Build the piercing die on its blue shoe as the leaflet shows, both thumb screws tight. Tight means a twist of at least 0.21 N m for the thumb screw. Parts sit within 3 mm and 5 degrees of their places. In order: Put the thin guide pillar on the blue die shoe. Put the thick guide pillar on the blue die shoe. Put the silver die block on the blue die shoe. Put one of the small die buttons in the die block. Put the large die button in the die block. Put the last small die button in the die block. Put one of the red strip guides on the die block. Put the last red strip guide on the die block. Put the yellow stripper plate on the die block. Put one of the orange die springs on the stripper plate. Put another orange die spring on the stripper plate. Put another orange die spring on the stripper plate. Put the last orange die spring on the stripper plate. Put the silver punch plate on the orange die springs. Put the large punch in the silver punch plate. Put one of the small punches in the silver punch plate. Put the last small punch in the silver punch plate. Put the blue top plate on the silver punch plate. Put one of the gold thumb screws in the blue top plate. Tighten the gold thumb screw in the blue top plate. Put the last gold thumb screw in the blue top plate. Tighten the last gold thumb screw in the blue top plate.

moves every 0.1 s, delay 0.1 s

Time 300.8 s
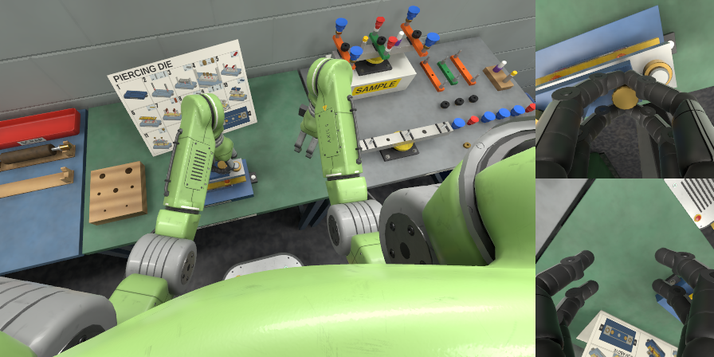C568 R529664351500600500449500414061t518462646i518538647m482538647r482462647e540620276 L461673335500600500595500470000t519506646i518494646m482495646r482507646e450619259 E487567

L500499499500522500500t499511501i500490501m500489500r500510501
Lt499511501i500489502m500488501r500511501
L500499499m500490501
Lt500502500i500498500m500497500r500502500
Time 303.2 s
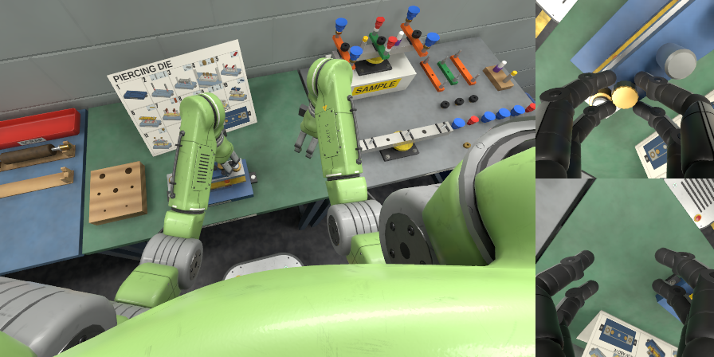C568 R529664351500600500449500414061t518462646i518538647m482538647r482462647e539620276 L462673335500600500404500529017t518517646i518483647m482483646r482517646e450631262 E487567

L500500499500447500500
L500499499500447500500
L500499499500448500500
L499499499500448500500
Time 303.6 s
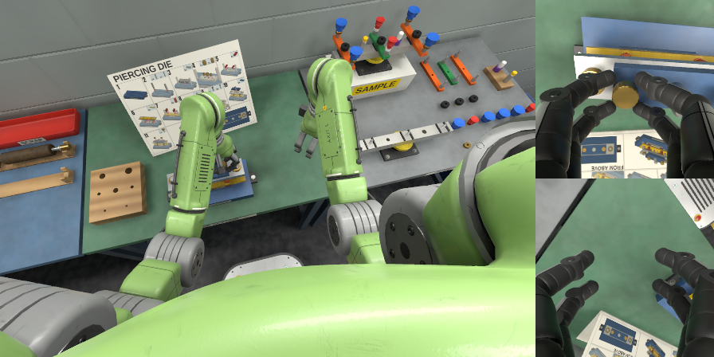C568 R529664351500600500449500414061t518462646i518538647m482538647r482462647e539620276 L461673335500600500411500453017t518517646i518483647m482483646r482517646e450634263 E487567

L499500498500447500500
L499500498500447500500
L499499499500447500500t500495500i500505500m500504500r500496500
L500499499500447500500
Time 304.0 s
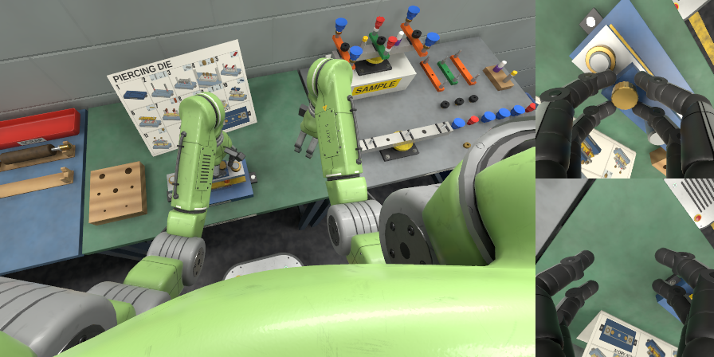C568 R529664351500600500449500414061t518462646i518538647m482538647r482462647e539620276 L461673335500600499471499404017t518517646i518484647m482483646r482517646e450636263 E487567

L500500499501459500500t500495500i500505500m500505500
L500500499501480500500t500495500i500505500m500505500r500496500
L500499499t500495500i500505500m500505500r500496500
Lt500501500i500505500m500505500r500496500
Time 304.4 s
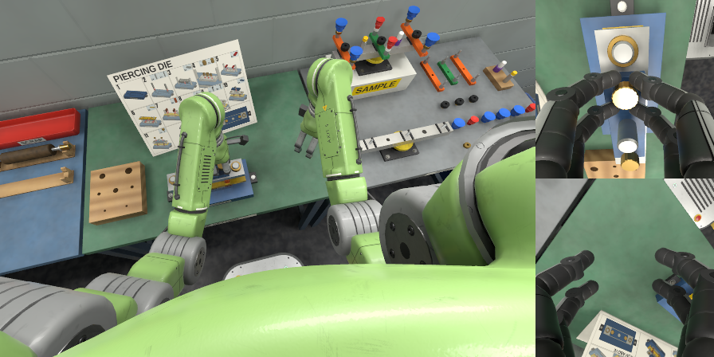C568 R529664351500600500449500414061t518462646i518538647m482538647r482462647e539620276 L461673335500600500518500402005t518510647i518490647m482489647r482512646e450637263 E487567

Li500506500m500501500r500495500
L499500499500512500500r500495500
L500500499500533500500i500504499m500499500r500494500
L500500498500548500500t500494498i500509496m500508497r500492496
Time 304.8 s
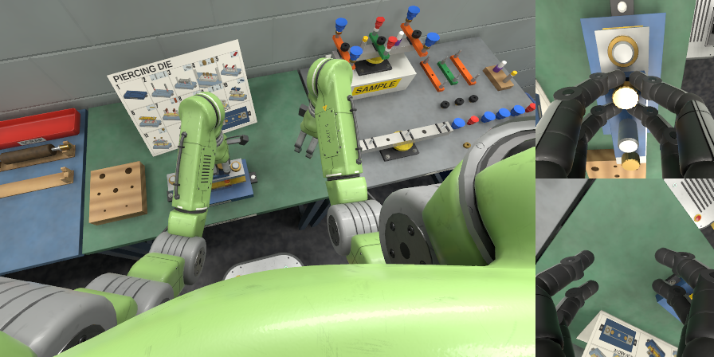C568 R529664351500600500449500414061t518462646i518538647m482538647r482462647e539620276 L461673335500600500504500400003t518512647i518493648m482490647r482510648e450636263 E487567

L500499498500553500500t500485494i500521488m500521490r500479489
L500499499500554500500t500478488i500532479m500531481r500469480
L500499499500554500500t500479488i500534477m500531480r500468479
L500499499500554500500i500533478
